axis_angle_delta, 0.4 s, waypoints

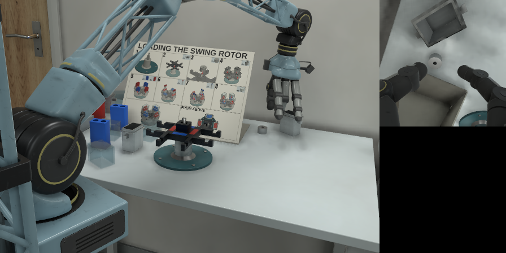R 883 -15 95, -8 7 -99, -65 -76 0, 47, tips 0 -36 176, 30 125 157, 0 34 178, -30 125 157. Base. Camera -278 -663 514, 70 61 -36, 67 -74 3

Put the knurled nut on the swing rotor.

position: 0.0 1.4 -1.9; rotation: 0.00 0.02 -1.00 3.4; gripper: 4.7; thumb: 0.0 0.0 0.0; index: 0.0 -0.1 0.1; middle: 0.0 0.0 0.0; ring: 0.0 -0.1 0.1
